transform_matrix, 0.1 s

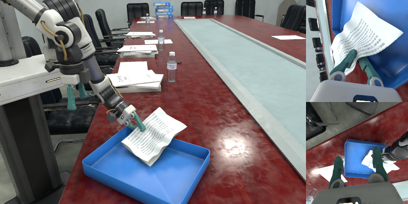R 399 48 230, 0 -1 -100, -59 81 0, 72. L 473 236 66, 79 19 -59, -57 -14 -81, 2. Camera 1015 -258 535, -62 65 -44, 72 69 -2
right matrix: -0.808 -0.590 -0.003 0.399 -0.589 0.808 -0.005 0.048 0.005 -0.002 -1.000 0.230; gripper: 0.072
left matrix: 0.231 -0.569 0.789 0.473 -0.973 -0.137 0.186 0.236 0.002 -0.811 -0.585 0.066; gripper: 0.002

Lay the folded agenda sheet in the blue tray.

right matrix: -0.808 -0.590 -0.003 0.399 -0.590 0.808 -0.005 0.049 0.005 -0.003 -1.000 0.230
left matrix: 0.231 -0.569 0.789 0.470 -0.973 -0.137 0.186 0.235 0.002 -0.811 -0.586 0.068; gripper: 0.036
